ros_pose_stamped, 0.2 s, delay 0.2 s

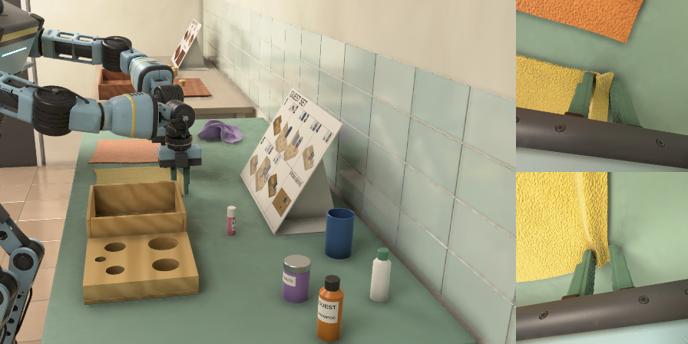R 651 -190 815, 0 0 -100, 97 26 0, 19. L 591 34 815, 0 0 -100, 97 25 0, 23. Base. Camera 862 -1698 1391, 0 95 -33, 100 1 2
right_pose: {position: {x: 0.6513, y: -0.1903, z: 0.8153}, orientation: {x: 0.609, y: 0.793, z: 0.001, w: 0.001}}
right_gripper: {position: 0.0192}
left_pose: {position: {x: 0.5911, y: 0.0336, z: 0.8153}, orientation: {x: 0.613, y: 0.790, z: -0.001, w: 0.001}}
left_gripper: {position: 0.0233}
base: {forward: 0.0000, left: 0.0000, turn_left: 0.000}

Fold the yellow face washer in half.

right_pose: {position: {x: 0.6440, y: -0.1932, z: 0.8114}, orientation: {x: 0.612, y: 0.791, z: -0.001, w: 0.001}}
right_gripper: {position: 0.0058}
left_pose: {position: {x: 0.5838, y: 0.0321, z: 0.8114}, orientation: {x: 0.613, y: 0.790, z: 0.000, w: -0.001}}
left_gripper: {position: 0.0070}
base: {forward: 0.0001, left: 0.0000, turn_left: 0.000}
